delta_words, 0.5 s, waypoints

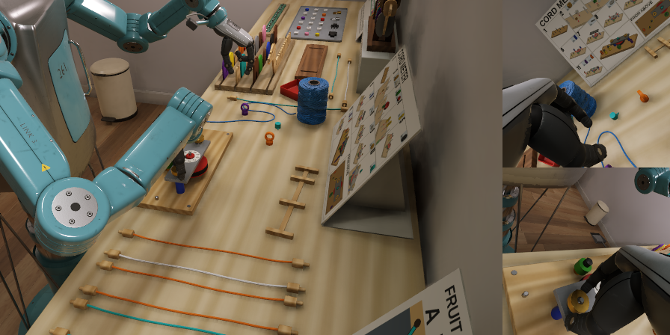R -171 560 765, -2 100 0, -35 0 94, 20, tips 15 22 125, 15 71 126, 7 43 74. L -38 469 1100, 0 100 0, -99 0 12, 17, tips 15 -25 124, 15 -69 126, 7 -44 74. Base. Camera 643, -1 59 81, 100 1 0

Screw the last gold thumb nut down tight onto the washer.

R right 0 ccw 3 close 2t500502500i500498500m500500500 L right 0 cw 1 close 1t500499500i500500500m500500500 B500500500
